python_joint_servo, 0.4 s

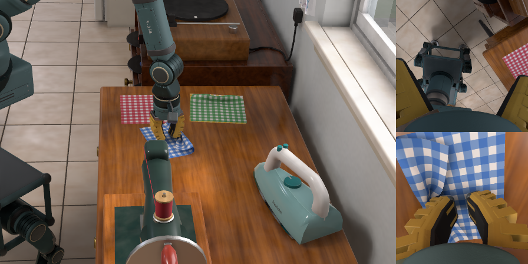R joints 32 39 -28 113 23 15 46, 334 -530 23, 4 -2 -100, -87 50 -4, 14. L joints -34 42 -2 86 -17 64 42, 530 -85 302, 0 0 -100, 0 -100 0, 87. Torso joints 97. Camera -801 -1475 978, 68 50 -54, 62 -78 6
right.servo_j([0.553, 0.673, -0.490, 1.964, 0.405, 0.262, 0.807])
right.gripper.move(0.014)
left.servo_j([-0.597, 0.740, -0.032, 1.500, -0.303, 1.114, 0.735])
left.gripper.move(0.087)
torso.move(0.097)

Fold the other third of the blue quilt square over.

right.servo_j([0.423, 0.572, -0.627, 2.051, 0.344, 0.340, 0.856])
right.gripper.move(0.012)
left.servo_j([-0.597, 0.743, -0.032, 1.496, -0.303, 1.116, 0.734])
